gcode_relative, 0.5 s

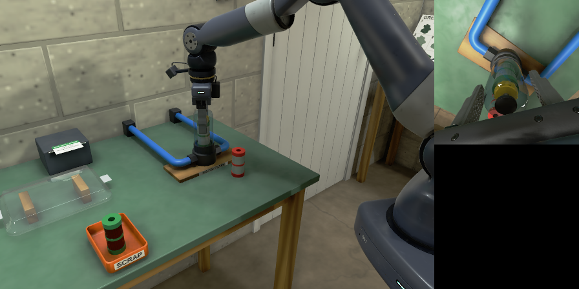R 432 -426 928, 0 0 -100, -22 -98 0, 70. Base. Camera 555 407 1305, -17 -87 -47, -98 19 -1

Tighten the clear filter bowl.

G91 G1 X1.5 Y0.8 Z64.2
